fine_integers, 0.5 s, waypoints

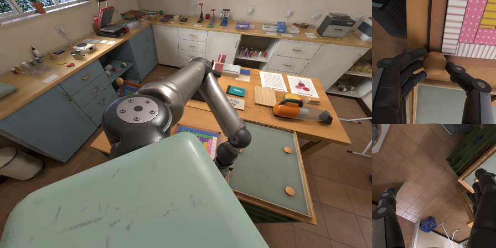R 390 -358 442, 0 0 -100, 0 100 0, 126, tips 0 -75 145, 23 74 147, 0 74 147, -23 74 147. L 310 187 48, -2 -2 -100, 65 76 -3, 36, tips 0 28 145, 23 -21 146, 0 -26 147, -23 -19 146. Base. Head 64 52. Camera 85 67 726, 27 55 -79, 90 -44 0
39019,-35814,44244,-2,-31395,-14,12610,0,-7530,14509,2303,7364,14674,0,7364,14674,-2303,7364,14674,30995,18661,4848,-10881,-29338,465,3613,0,2814,14502,2303,-2091,14625,0,-2569,14722,-2303,-1904,14621,0,0,0,11132,9060

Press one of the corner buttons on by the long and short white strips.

39029,-35824,44237,-2,-31406,-13,12610,0,-7528,14510,2303,7360,14675,0,7360,14675,-2303,7360,14675,30987,18655,3648,-10880,-29334,476,2158,0,2466,14418,2303,-2155,14623,0,-1974,14625,-2303,-1968,14619,1,-1,1,11116,9065
